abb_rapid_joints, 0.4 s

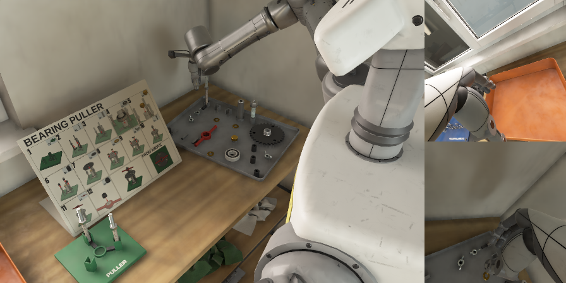R joints 76 84 -106 97 55 -61 112, 628 -623 179, 0 0 -100, 43 -90 0, 30, tips 15 27 134, 26 73 135, 7 74 135, -11 44 71. L joints 34 62 -12 127 53 -100 51, 595 374 342, 0 0 -100, -99 -11 0, 104, tips 9 10 133, 25 -112 135, 6 -113 135, -11 -113 131. Torso joints 782. Base. Camera 88 408 854, 33 -70 -63, -91 -42 0
T_ROB_R: MoveAbsJ [76.0,84.4,-105.8,96.6,54.9,-60.7,111.6], vmax, fine, tool0;
T_ROB_R: g_MoveTo 30.5;
T_ROB_R: Set_thumb [14.7,27.0,133.7];
T_ROB_R: Set_index [25.7,73.4,135.2];
T_ROB_R: Set_middle [7.1,73.9,135.2];
T_ROB_R: Set_ring [-10.7,43.6,71.4];
T_ROB_L: MoveAbsJ [34.4,62.4,-12.0,126.8,53.3,-99.6,51.2], vmax, fine, tool0;
T_ROB_L: g_MoveTo 103.7;
T_ROB_L: Set_thumb [8.8,9.9,133.1];
T_ROB_L: Set_index [24.9,-112.4,134.8];
T_ROB_L: Set_middle [6.5,-112.6,135.3];
T_ROB_L: Set_ring [-11.4,-113.3,131.3];
Set_torso [781.8];
Set_base [0.0,0.0,0.0];

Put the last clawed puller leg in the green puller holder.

T_ROB_R: MoveAbsJ [72.3,81.6,-105.9,78.4,61.7,-50.9,100.4], vmax, fine, tool0;
T_ROB_R: g_MoveTo 30.7;
T_ROB_R: Set_thumb [14.4,26.4,133.8];
T_ROB_R: Set_index [25.7,73.3,135.2];
T_ROB_R: Set_middle [7.1,73.3,135.2];
T_ROB_R: Set_ring [-10.7,43.6,71.5];
T_ROB_L: MoveAbsJ [34.4,62.4,-12.0,126.8,53.2,-99.6,51.2], vmax, fine, tool0;
Set_torso [783.0];
Set_base [0.1,-0.2,0.0];
